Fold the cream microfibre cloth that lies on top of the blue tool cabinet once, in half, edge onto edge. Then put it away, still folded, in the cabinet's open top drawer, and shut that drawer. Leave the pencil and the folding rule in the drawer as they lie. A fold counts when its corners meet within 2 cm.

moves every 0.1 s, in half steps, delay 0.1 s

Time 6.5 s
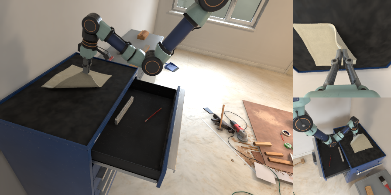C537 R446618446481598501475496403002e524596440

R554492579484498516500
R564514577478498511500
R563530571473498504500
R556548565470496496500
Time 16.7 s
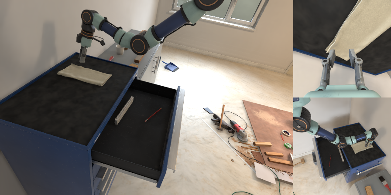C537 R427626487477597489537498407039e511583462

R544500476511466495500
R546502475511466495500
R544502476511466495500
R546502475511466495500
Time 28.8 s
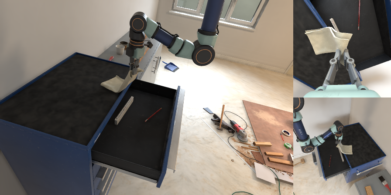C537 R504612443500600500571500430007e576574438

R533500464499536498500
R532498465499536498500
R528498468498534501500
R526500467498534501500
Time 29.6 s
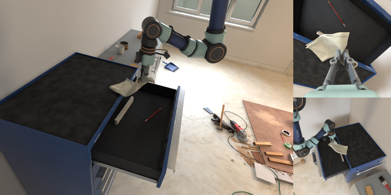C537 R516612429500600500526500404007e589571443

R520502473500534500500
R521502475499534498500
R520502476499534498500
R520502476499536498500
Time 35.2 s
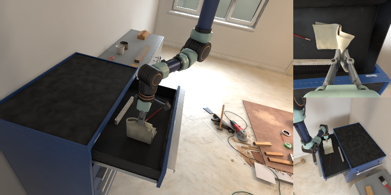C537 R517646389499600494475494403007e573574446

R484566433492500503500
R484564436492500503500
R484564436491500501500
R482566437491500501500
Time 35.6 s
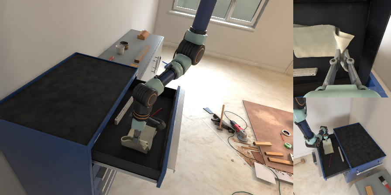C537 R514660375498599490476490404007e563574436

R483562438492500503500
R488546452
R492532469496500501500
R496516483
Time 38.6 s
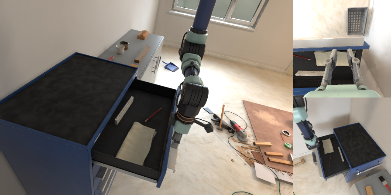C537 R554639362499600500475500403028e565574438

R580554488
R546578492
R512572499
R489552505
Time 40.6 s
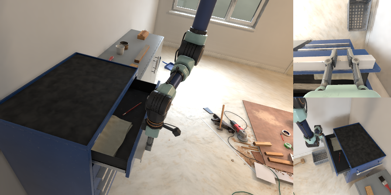C537 R527657371501600499475500403028e563574434

R411500524
R411500524
R411500524
R413500523
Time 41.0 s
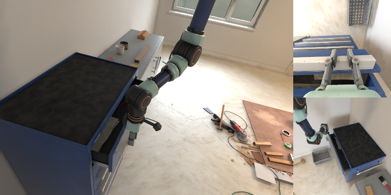C537 R511657375501600500475500403028e557574430

R417498522
R432498519
R449498514
R467498509
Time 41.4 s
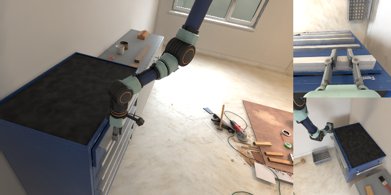C537 R494657379501600500475500403028e548572425

R477498506
hold
R494500502
hold
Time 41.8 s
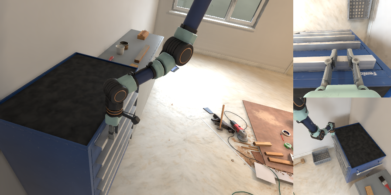C537 R489657381501600500475500403028e545571424

hold
R523486494498500501540
R551470486498500501540
R570454482500500500540
R564438484502500499540
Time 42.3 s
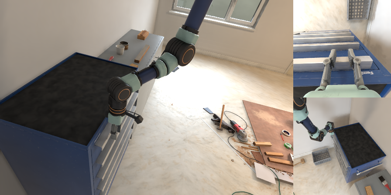C537 R492655380500600499475499403033e550572426

R552426487502500499540
R540420491499500498531
R530426494
R521442495500500497500
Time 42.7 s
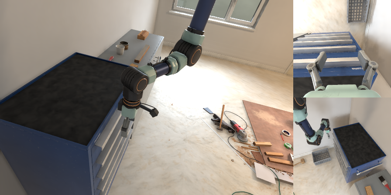C537 R505638377499600499475499403092e559574432

R512468496
hold
hold
hold
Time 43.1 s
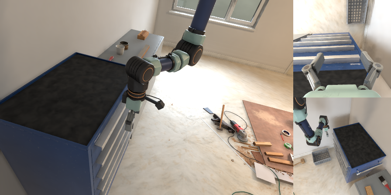C537 R508631376500600499475499403095e560574433

hold
hold
hold
hold
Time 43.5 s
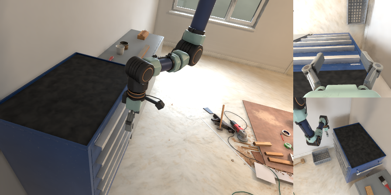C537 R508631376500600499475499403096e560574433

hold
hold
hold
hold
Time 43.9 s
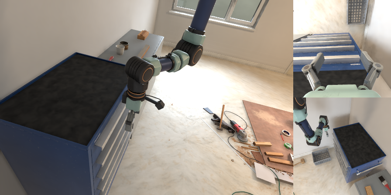C537 R508631376500600499475499403096e560574433

done
